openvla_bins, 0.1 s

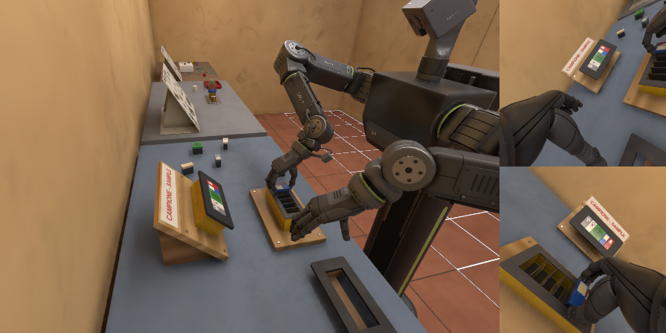R 97 64 790, -5 86 52, -96 10 -25, 39, tips 12 12 104, 19 63 105, 5 63 105, -9 35 48, -18 35 44. L 139 130 511, -4 86 51, 99 11 -11, 81, tips 13 10 103, 18 -89 104, 3 -90 105, -11 -90 102, -24 -88 86. Base. Camera 539, 4 -86 -51

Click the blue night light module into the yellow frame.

129 128 128 128 128 128 74 128 128 128 128 127 128 128 128 128 128 129 128 128 128 128 128 128 128 128 128 128 255 128 128 128 128 128 128 128 128 128 128 128 128 128 128 128 128 128 128
